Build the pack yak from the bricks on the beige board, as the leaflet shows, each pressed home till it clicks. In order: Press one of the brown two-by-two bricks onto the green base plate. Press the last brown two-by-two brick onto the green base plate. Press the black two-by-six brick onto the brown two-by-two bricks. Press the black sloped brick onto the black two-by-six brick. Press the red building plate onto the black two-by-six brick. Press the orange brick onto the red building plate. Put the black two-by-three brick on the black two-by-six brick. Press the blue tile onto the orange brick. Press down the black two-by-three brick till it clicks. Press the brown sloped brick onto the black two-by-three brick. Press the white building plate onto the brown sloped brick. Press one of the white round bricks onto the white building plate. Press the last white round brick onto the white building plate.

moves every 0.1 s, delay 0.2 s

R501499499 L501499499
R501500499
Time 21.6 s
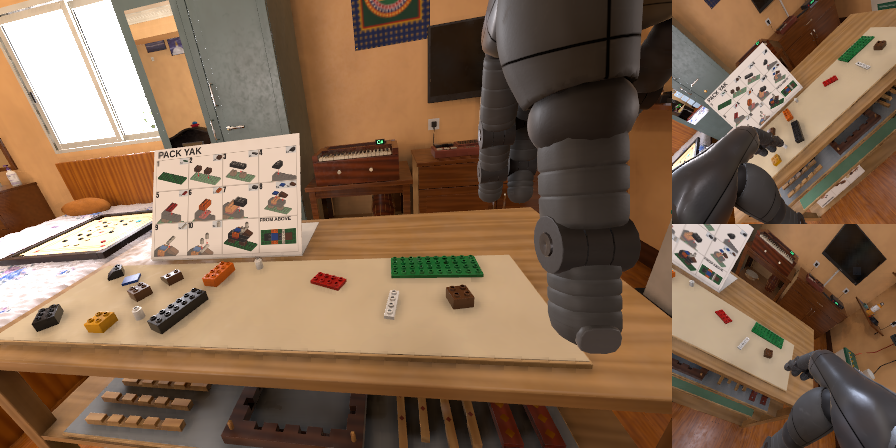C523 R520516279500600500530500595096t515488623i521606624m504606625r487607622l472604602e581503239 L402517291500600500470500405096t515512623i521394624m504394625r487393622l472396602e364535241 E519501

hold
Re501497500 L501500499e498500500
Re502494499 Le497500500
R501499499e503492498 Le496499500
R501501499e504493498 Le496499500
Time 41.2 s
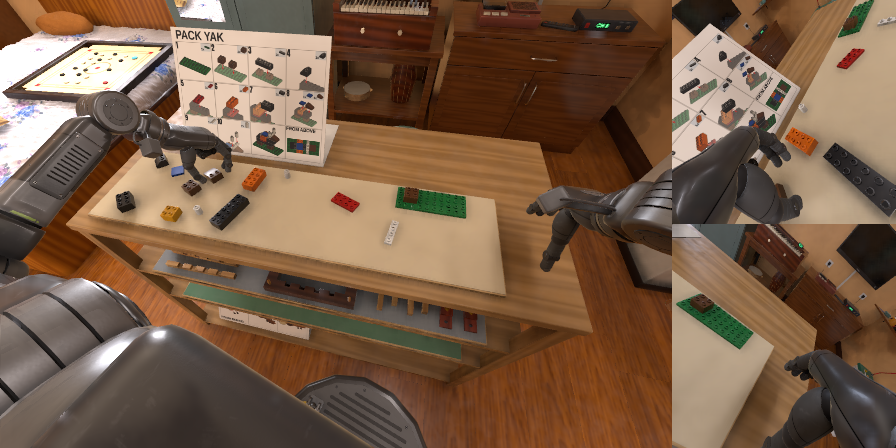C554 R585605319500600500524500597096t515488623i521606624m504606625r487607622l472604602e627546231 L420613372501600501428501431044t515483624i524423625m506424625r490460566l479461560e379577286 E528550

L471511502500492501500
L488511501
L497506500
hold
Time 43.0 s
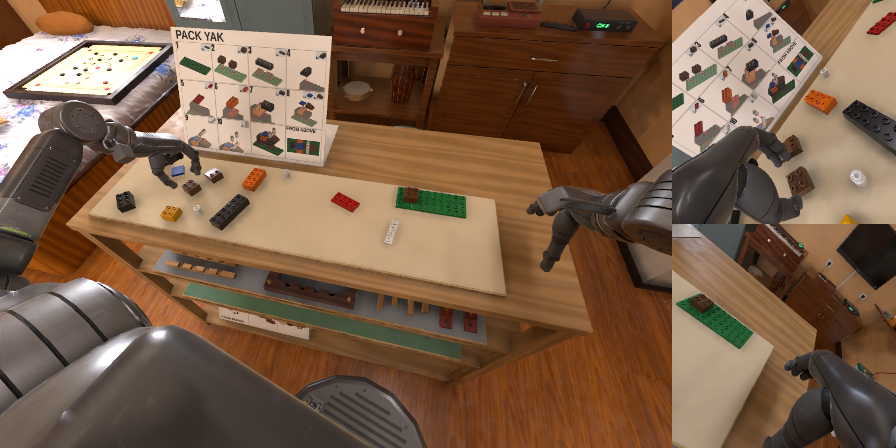C554 R585605319500600500524500597096t515488623i521606624m504606625r487607622l472604602e627546231 L403617374500600500439500421044t515483624i524423625m506424625r490460566l479461560e379583281 E528550

L501513499t500488500i500512500m500512500
Lt500489500i500512500m500512500
Lt501494498i500502499m500502499r500500499
L500502499t502482494i499506497m500506496r500500497l501500498
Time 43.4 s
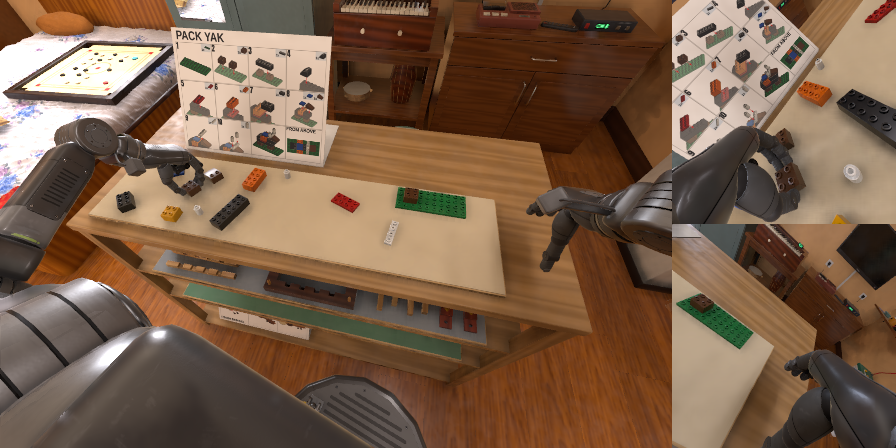C554 R585605319500600500524500597096t515488623i521606624m504606625r487607622l472604602e627546232 L404625374500600501439500421028t515476625i524432626m506432626r490460566l479461560e380584280 E528550

Lt503471489i498511495m500510493
Li498512496m500512495r500500497l501500497
Lt503472490i498514496m499513495r500500497l501500497
L501500499r500500497
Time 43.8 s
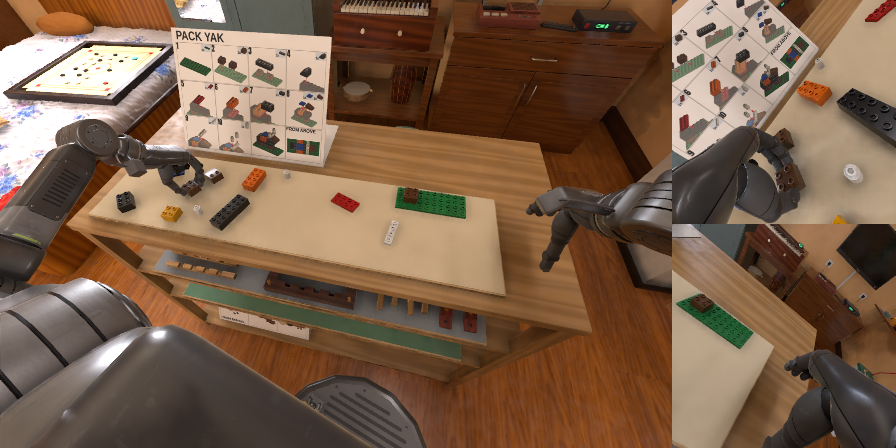C554 R585605319500600500524500597096t515488623i521606624m504606625r487607622l472604602e627546232 L404625374500600501439500421026t515474624i524433625m506433625r490460564l479461558e380584280 E528550

L501492499r500500497l500500498
L501481499t503473491r500500497l500500498
L501473499
L501473499i498515496r500499497l500499498
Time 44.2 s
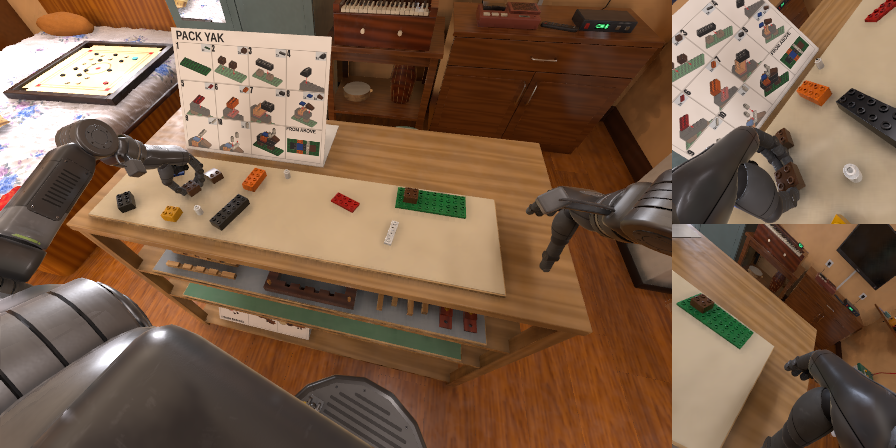C554 R585605319500600500524500597096t515488623i521606624m504606625r487607622l472604602e627546232 L404624373500600500439500421026t515474624i524433625m506433625r490460561l479461555e380584280 E528550

L501481499
L501490499
Lr499499499l500499499
hold
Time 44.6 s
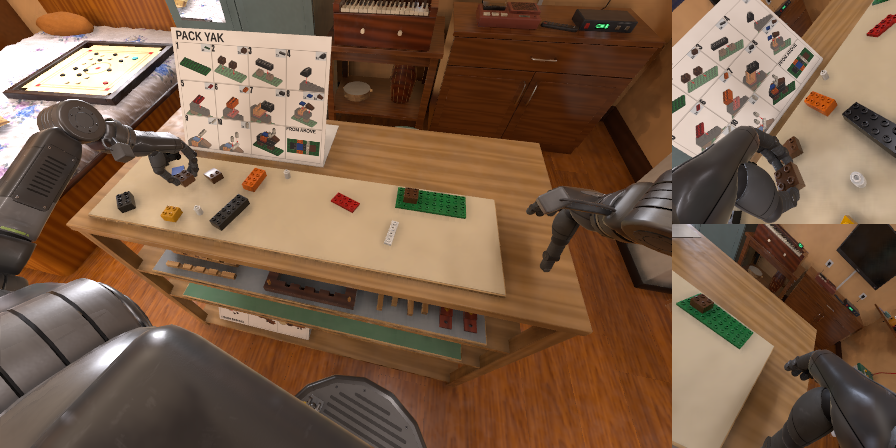C554 R585605319500600500524500597096t515488623i521606624m504606625r487607622l472604602e627546232 L404615373500600501439500421026t515474624i524433625m506433625r491459557l479460552e379582281 E528550

hold
L515499499500503500500r500498499l500499499
L530498497500506500500
L547498495500510500500
L558498493500513500500e500489513
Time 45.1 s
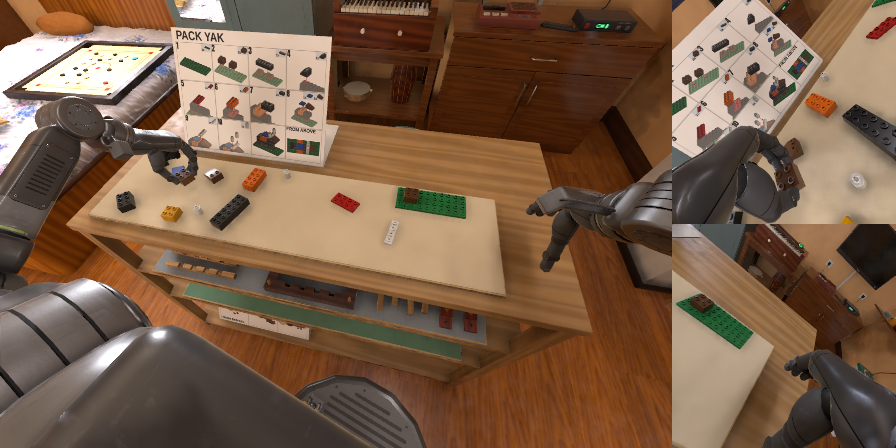C554 R585605319500600500524500597096t515488623i521606624m504606625r487607622l472604602e627546232 L405615373500600500438500422026t515474624i524433626m506433625r490458556l478459551e379581281 E528550

L564498493500514500500e500483518
L564499493500514500500
L560498494500513499500
L554498494500512499500
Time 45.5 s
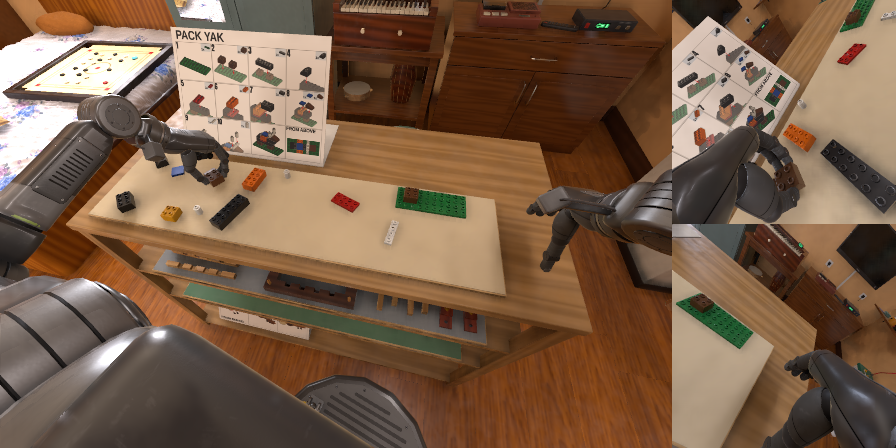C554 R585605319500600500524500597096t515488623i521606624m504606625r487607622l472604602e627546231 L426615371499600500426500433026t515474624i524433626m506433625r490457556l478458551e379577286 E528550

L549498494500511499500
L542499494500509499500e510490522
L538498495500508499500e516521517
L538499496500508499500e523541516
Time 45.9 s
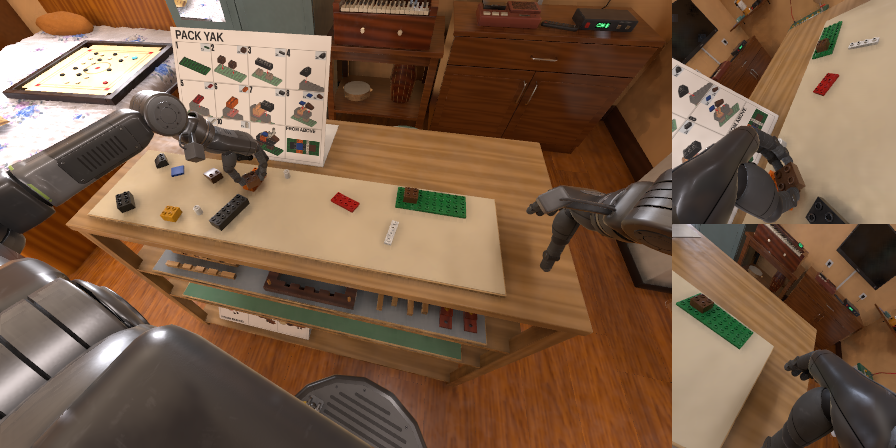C554 R585605319500600500524500597096t515488623i521606624m504606625r487607622l472604602e627546231 L448615369499600500416499446026t515474624i524433626m506433625r490457556l478458551e381566296 E528550

L546499496500510499500
L558498495500512499500
L566497494501514499500
L568496494501515499500
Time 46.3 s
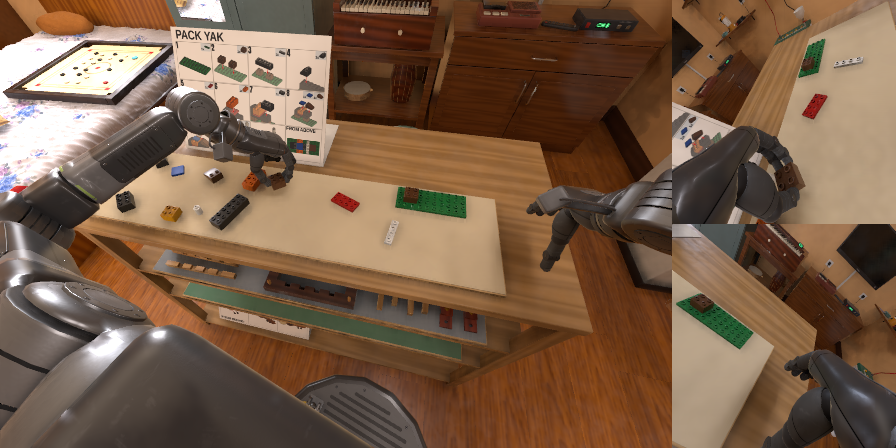C554 R585605319500600500524500597096t515488623i521606624m504606625r487607622l472604602e627546231 L464615367500600499410500457026t515474624i524433626m506433625r490457556l478458551e389577303 E528550

R501499499 L566497494500514500500
L566497493500514500500
L565497492500514500500
L564497491500515499500
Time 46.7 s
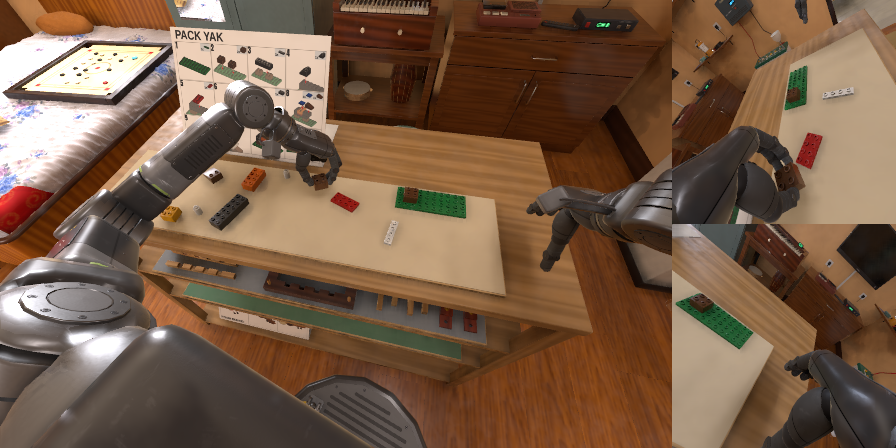C554 R585605319500600500524500597096t515488623i521606624m504606625r487607622l472604602e627546231 L489614365500600499403500475026t515474624i524433626m506433625r490457556l478458551e408589315 E528550

L564498491500515499500
L565499492500514499500
L566498492501514499500
L565497492501514499500
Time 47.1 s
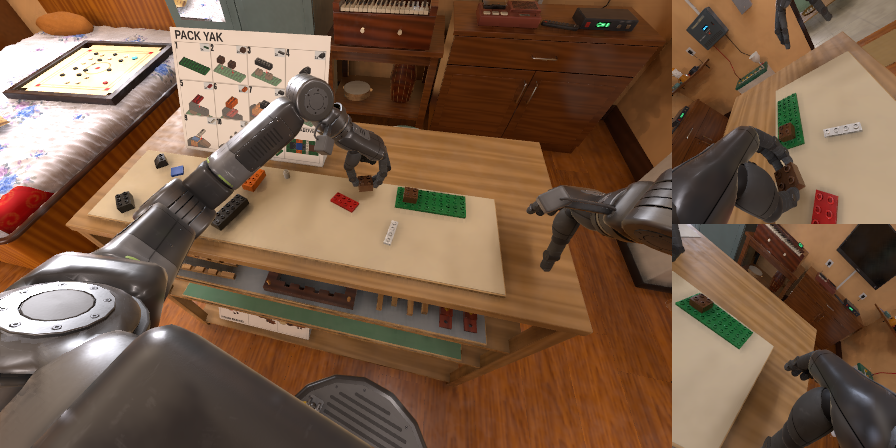C554 R585605319500600500524500597096t515488623i521606624m504606625r487607622l472604602e627546231 L515614362500600498400500495026t515474624i524433626m506433625r490457556l478458551e431592324 E528550

L560497492501513500500
L554497493500512500500
L542502494500509499500
L530509495500507499500t502473491i498515495m500513496
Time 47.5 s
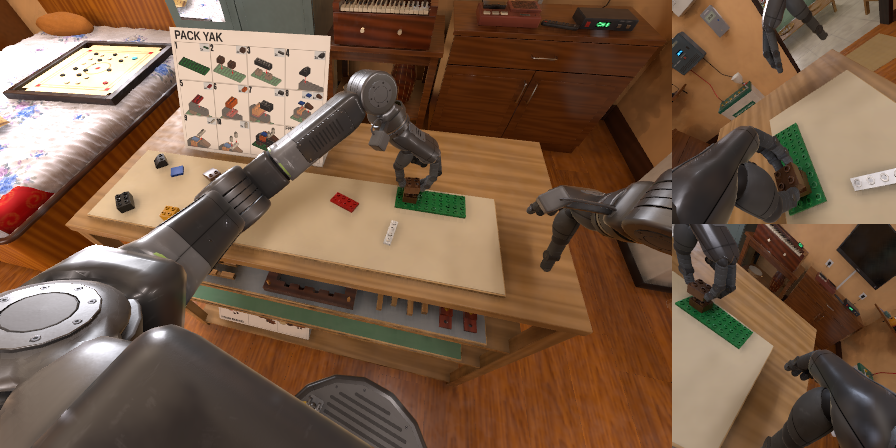C554 R585605319500600500524500597096t515488623i521606624m504606625r487607622l472604602e626546231 L541613360500600498401500514026t515474624i524433626m506433625r490457556l478458551e455589328 E528550

L516517496
L507519498
L501516499
hold
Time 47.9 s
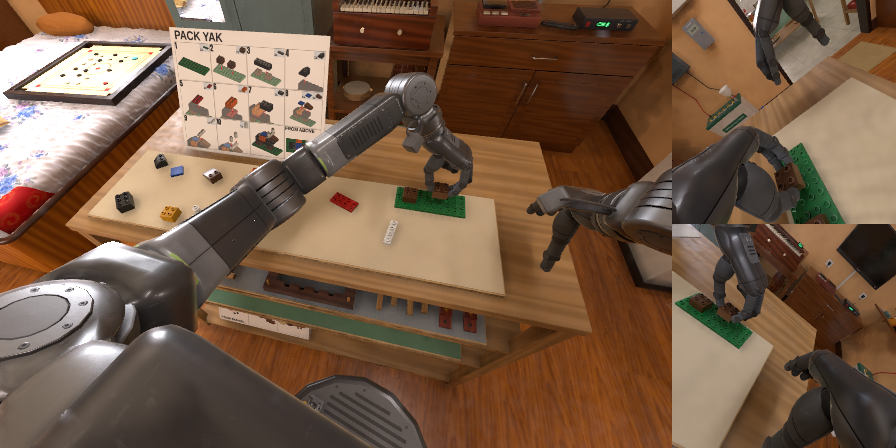C554 R585605318500600500524500597096t515488623i521606624m504606625r487607622l472604602e626546231 L554617358500600498403501524026t515474624i524433625m506433625r490457556l478458551e468587328 E528550

hold
hold
hold
hold
L497499499
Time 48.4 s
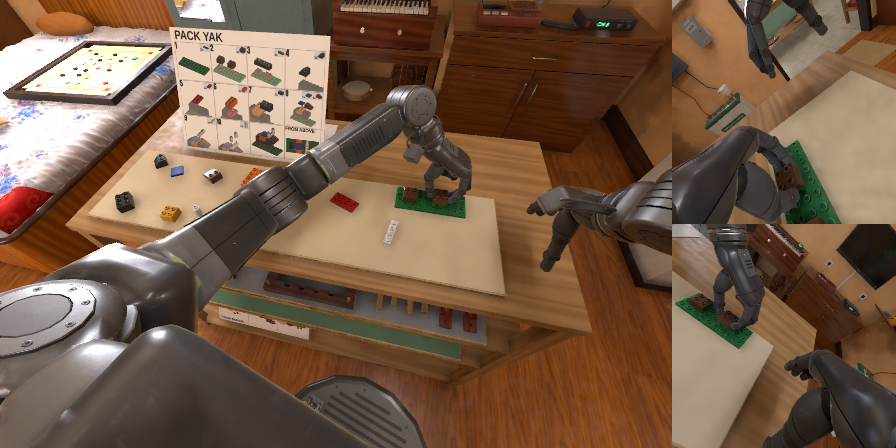C554 R585605318500600500524500597096t515488623i521606624m504606625r487607622l472604602e626546231 L555621358500600498403501524026t515474624i524433625m506433625r490457556l478458551e469588327 E528550

hold
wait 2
L499499499501500500500
L499500499502500500500
L499500499502499499500
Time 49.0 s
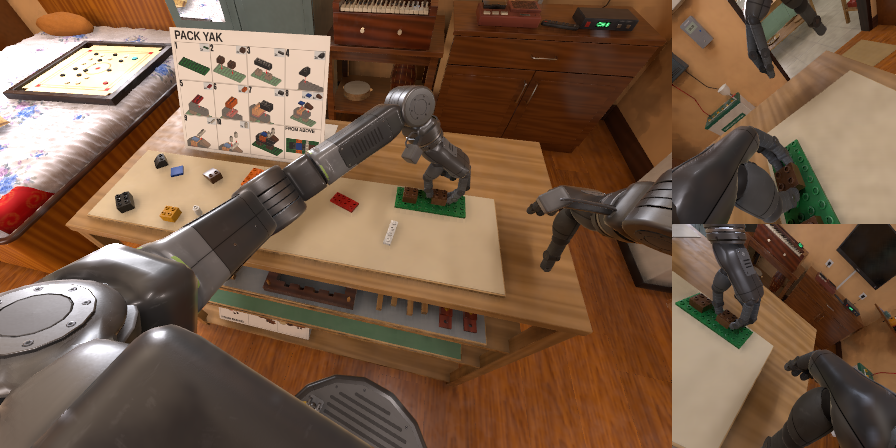C554 R585605318500600500524500597096t515488623i521606624m504606625r487607622l472604602e626546231 L554621358500600498403501524026t515474624i524433625m506433625r490457556l478458551e468589327 E528550

L499499499502499499500
L499500499
L499503499
L499505499
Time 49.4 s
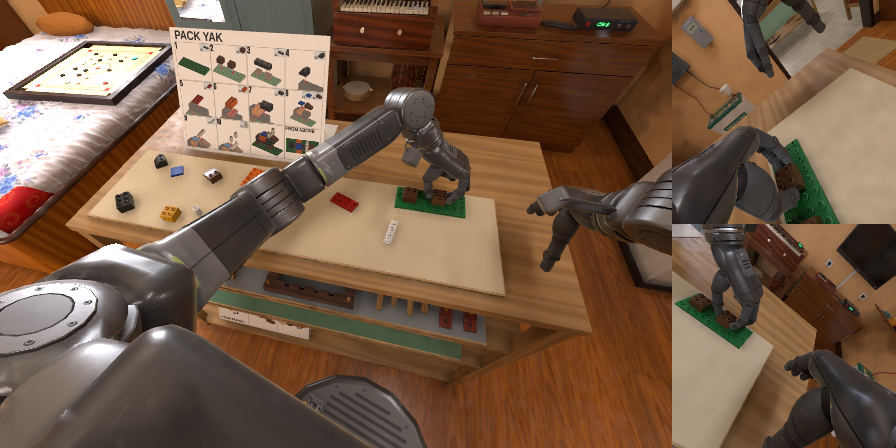C554 R585605318500600500524500597096t515488623i521606624m504606625r487607622l472604602e626546231 L554621357501600501403501523026t515474624i524433625m506433625r490457556l478458551e467590326 E528550

L500504499
L500504499
hold
hold
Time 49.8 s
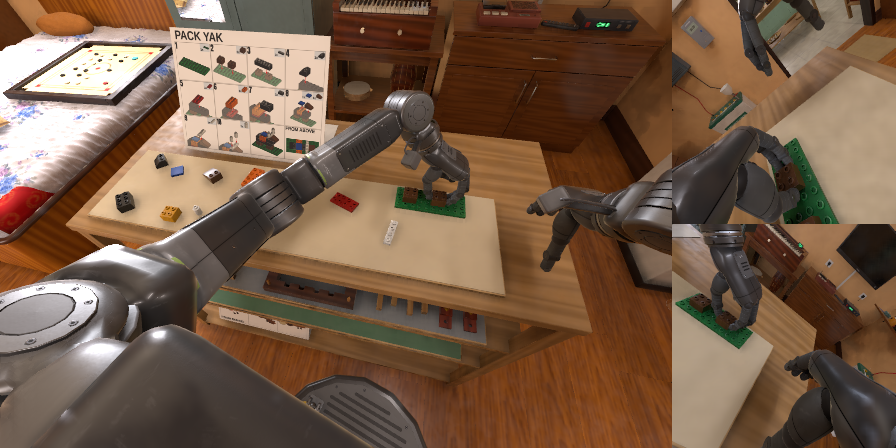C554 R585605319500600500524500597096t515488623i521606624m504606625r487607622l472604602e627546231 L554622358501600501403501523025t515474624i524434625m506433625r490457556l478458551e467590326 E528550

L499505500
L499508499
L499510499
L499511499
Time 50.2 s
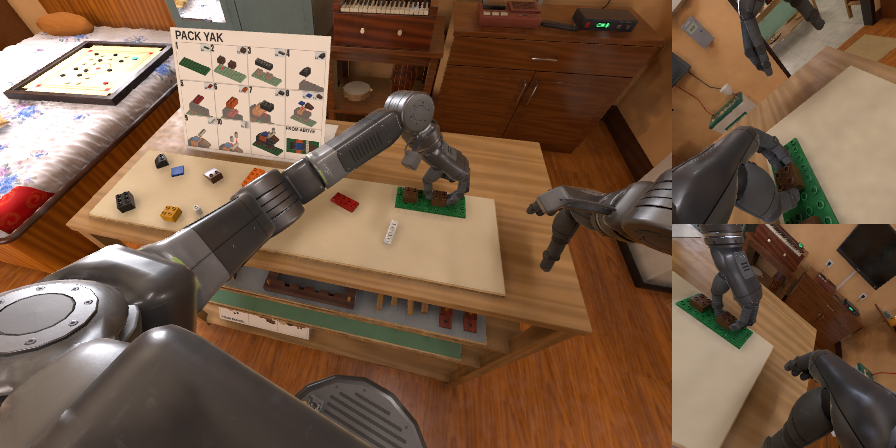C554 R585605319500600500524500597096t515488623i521606624m504606625r487607622l472604602e627546232 L555622358501600501403501523025t515474624i524434625m506433625r490457556l478458551e467590327 E528550

L499509499
hold
hold
L499505499t502485496i499507498m500506498
L499501499t500499500i500500501m500501500
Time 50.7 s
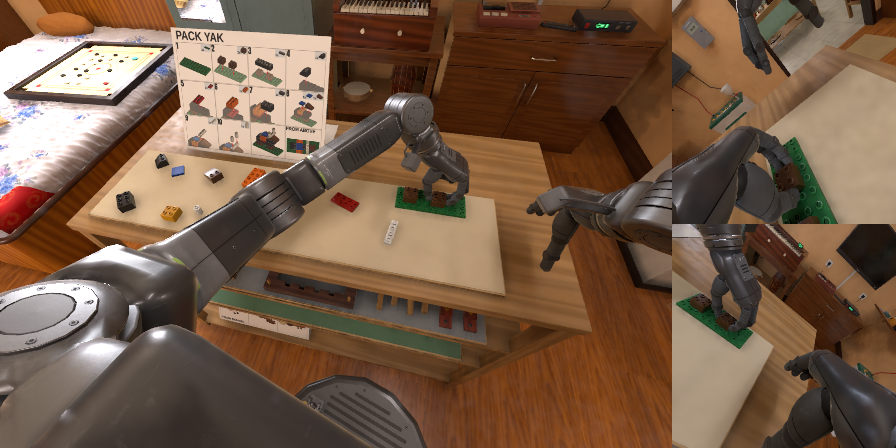C554 R585605319500600500524500597096t515488623i521606624m504606625r487607622l472604602e627546232 L555623358502600502403501523025t515474624i524434625m506434625r490457556l478458551e467591327 E528550

L499499499t500501500i500499500m500499500
L498498499t500501500i500498500m500498500
Lt500501500m500498500
L498496499t500502500i500497500m500497500
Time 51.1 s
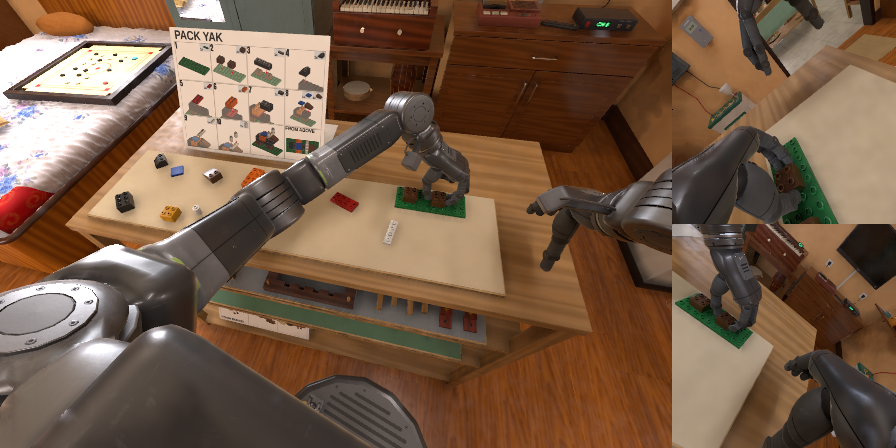C554 R585605319500600500524500597096t515488623i521606624m504606625r487607622l472604602e626546231 L554623357501600501403501523029t515477624i524433625m507433625r490457556l478458551e467590326 E528550

L498484499t500506500i500494500m500494500r500502504l500501503
L494471499t500502500i500497500m500497500
L475470500501501500500t500504500i500495500m500495500r500501503l501503504
L453478500500503500500r500501505l501501504
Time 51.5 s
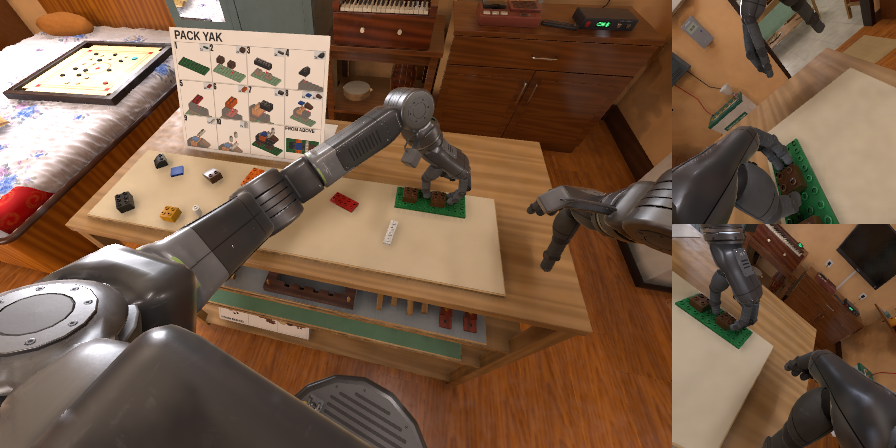C554 R585605318500600500524500597096t515488623i521606624m504606625r487607622l472604602e626546231 L554619357501600501403501523037t515480624i524428625m507428625r490458558l478459552e467590326 E528550

L436490499500505500500
L431497497499506500500r500501505l500500503
L430501495499506501500r500500502l500501502
L430501493499505501500r500500502l500500502
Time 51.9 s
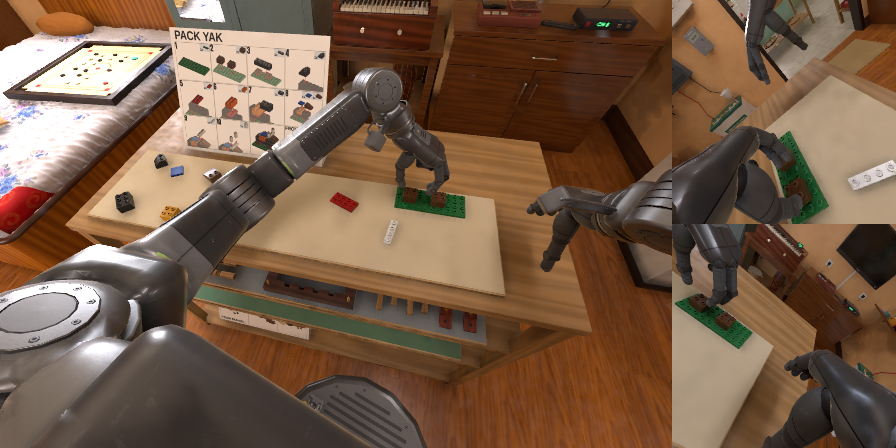C554 R585605318500600500524500597096t515488623i521606624m504606625r487607622l472604602e627546231 L536612357501600502404501528043t515483624i524424625m507424625r490460563l479460557e454590328 E528550

L432501494499505500500
L432501495499506500500e444494486
L432501496499506500500
L431500497500505501500
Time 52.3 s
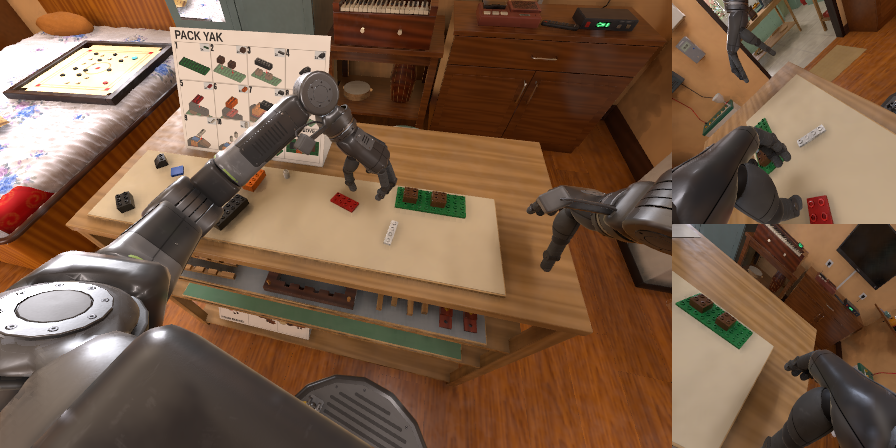C554 R585605319500600500524500597096t515488623i521606624m504606625r487607622l472604602e627546231 L509613355502600501406501534044t515483624i524424625m507424625r490460566l478461559e431592325 E528550

L431499497500505501500
L430498498499506501500
L430498498499506501500
L431498498499505501500
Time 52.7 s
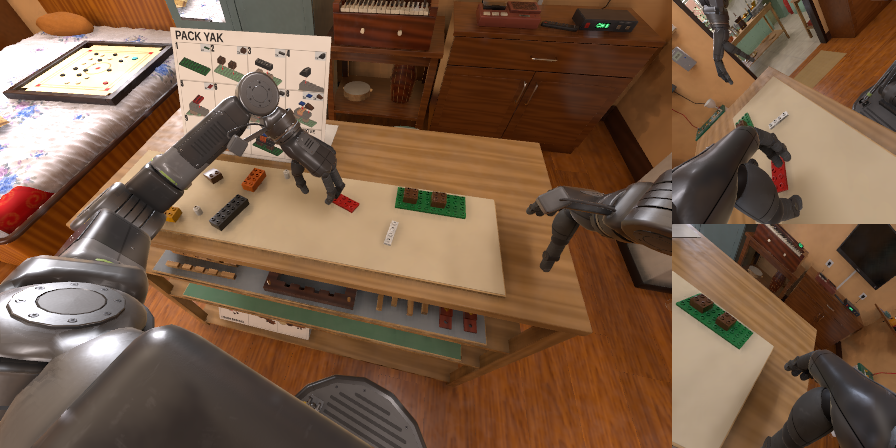C554 R585605319500600500524500597096t515488623i521606624m504606625r487607622l472604602e627546231 L482613354501600502409500541044t515483624i524424625m507424625r490460566l478461559e410587317 E528550

L432499498499505500500
L433501498499505500500
L436502497500505501500
L441504497500505501500
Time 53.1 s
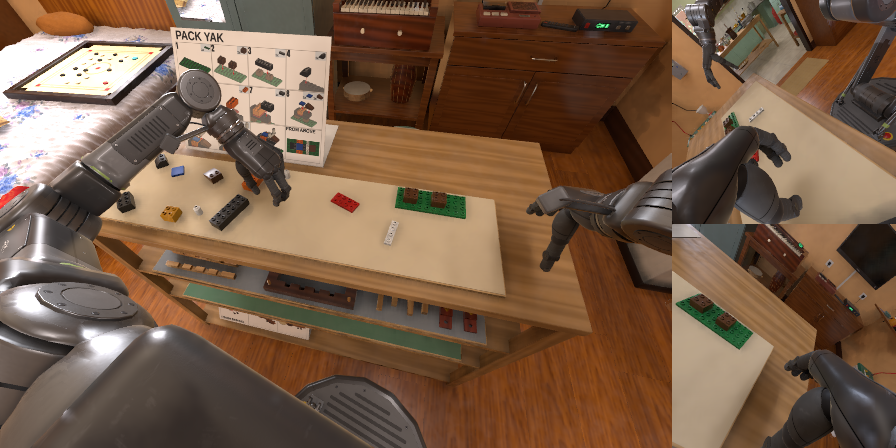C554 R585605319500600500524500597096t515488623i521606624m504606625r487607622l472604602e627546231 L454613354501600500412501548044t515483624i524424625m507424625r490460566l478461559e393578308 E528550

L457507498500504501500
L475511499
L491509499
hold
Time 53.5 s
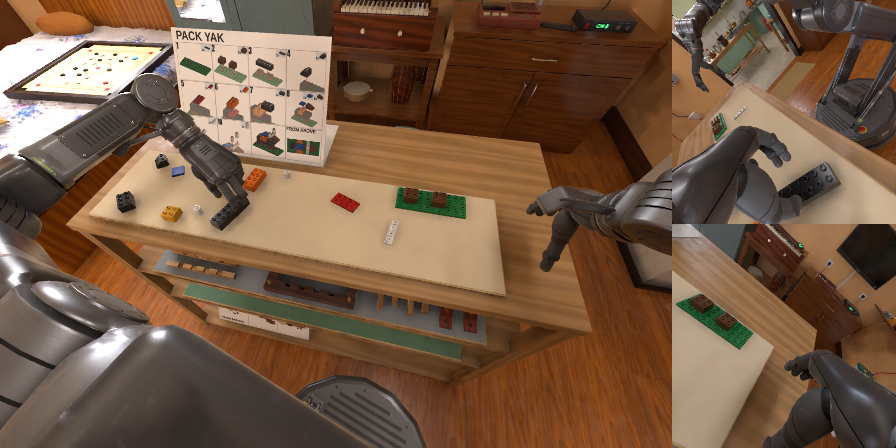C554 R585605319500600500524500597096t515488623i521606624m504606625r487607622l472604602e627546232 L434616353501600501415501553044t515483624i524424625m507424625r490460566l478461559e384566301 E528550

hold
hold
hold
L500499499
L500503499
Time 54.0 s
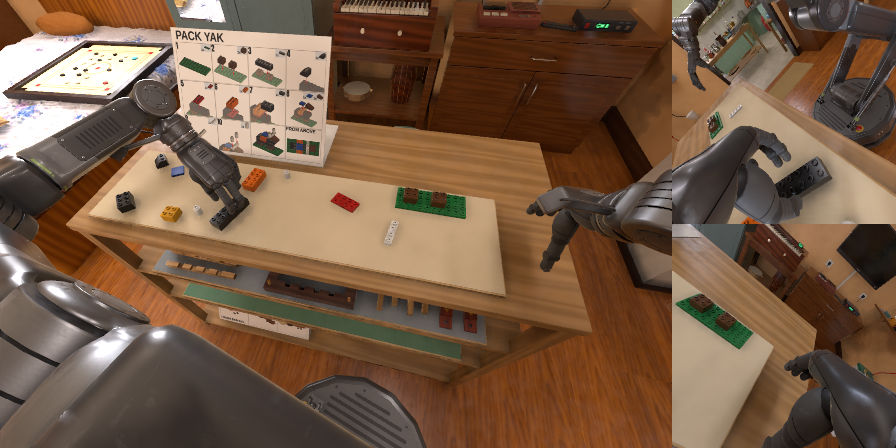C554 R585605319500600500524500597096t515488623i521606624m504606625r487607622l472604602e627546231 L432618353501600500415500553044t515483624i524424625m507424625r490460566l478461559e383566300 E528550

L500511500
L500518500t500494500i500506500m500506500
L501520500t500489500i500511500m500511500
L501515500t500488500i500512500m500512500
L501507499t500489500i500512500m500512500
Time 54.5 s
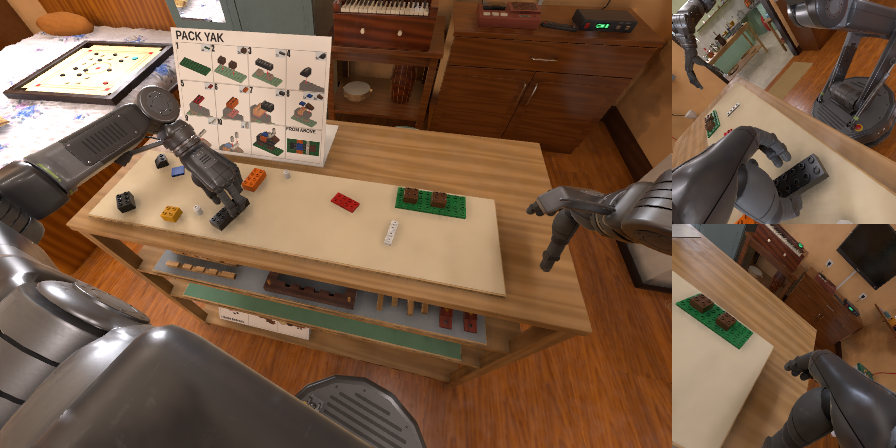C554 R585605319500600500524500597096t515488623i521606624m504606625r487607622l472604602e627546231 L432622353501600500415500553042t515482624i524425625m507425625r490460566l478461559e384569300 E528550

Lt501496499i499502499m500502499
Lt502484495i498506497m499506496r500500498l501500498
Lt503473490i498510495m499510494r500500497
Lt503472490i498513496m499512495l501500497
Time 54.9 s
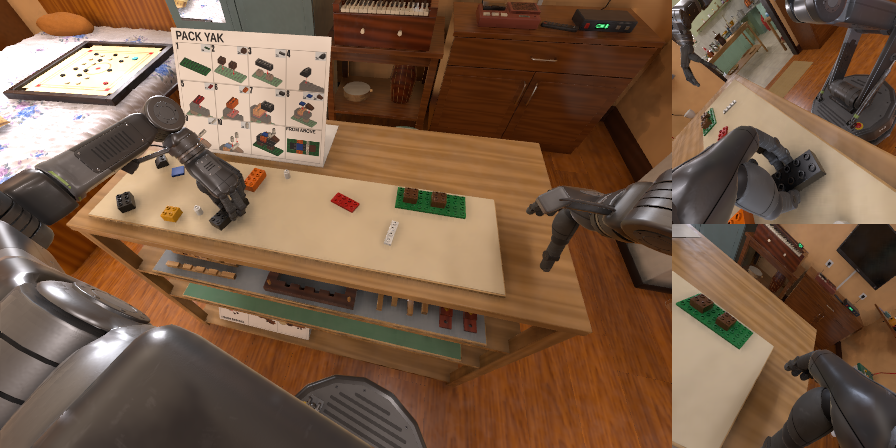C554 R585605319500600500524500597096t515488623i521606624m504606625r487607622l472604602e627546232 L432625354501600501415500553027t515476625i524434626m507434627r490460566l478461559e384571300 E528550

Lt503472490i498514496m499514495r500500497
L501498499t503473491r500500497l500500498
L501489499l500500498e498492501
L501478499r500500497l500499498e496486500
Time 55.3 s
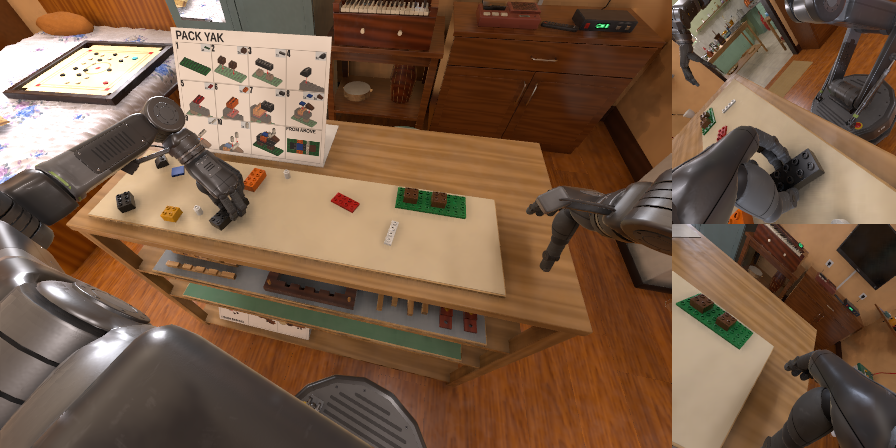C554 R585605319500600500524500597096t515488623i521606624m504606625r487607622l472604602e627546232 L432626354501600500415500553026t515474624i523433625m506433625r490460563l479460556e384571300 E528550

L501472499e496484501
L501475498r500499497l500499498
L501484498
hold
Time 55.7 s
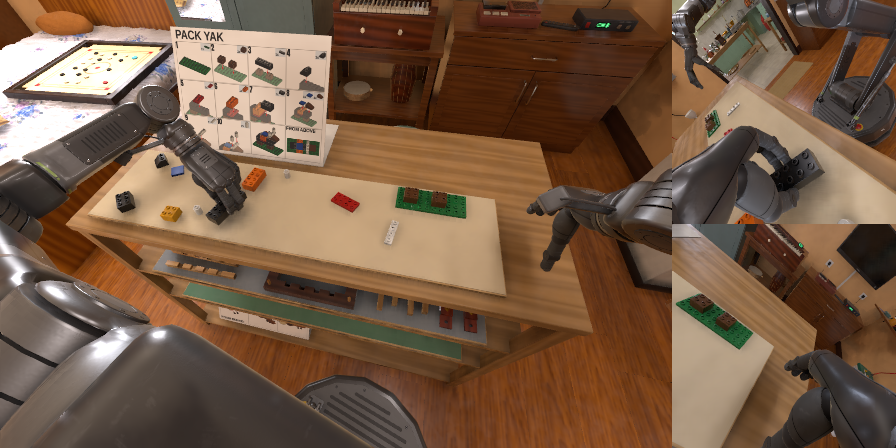C554 R585605319500600500524500597096t515488623i521606624m504606625r487607622l472604602e627546231 L432619353500600501415500553026t515474624i523433625m506433625r490460559l479460554e383566300 E528550

Lr499499499l500499498
L500499500
hold
Lt502473491r500499499
